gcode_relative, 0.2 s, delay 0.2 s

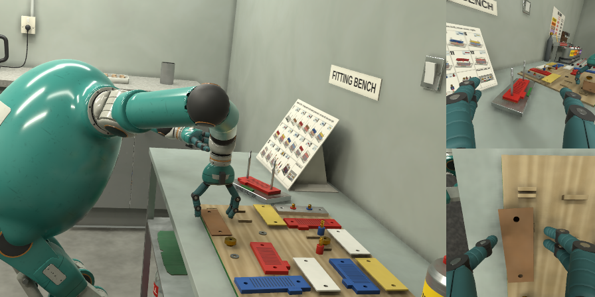R 342 -324 36, 4 6 -100, 96 -29 2, 76, tips 0 -47 145, 12 46 147, -12 46 146. L 559 19 129, 42 -90 -8, -91 -42 0, 126, tips 0 75 145, 12 -74 147, -12 -74 147. Base. Camera -479 -1547 583, 54 80 -24, 84 -53 11

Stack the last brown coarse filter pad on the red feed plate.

T1 G91 G1 X0.1 Y-0.3 Z-1.9 A0.0 B0.0 C0.0 S76.5
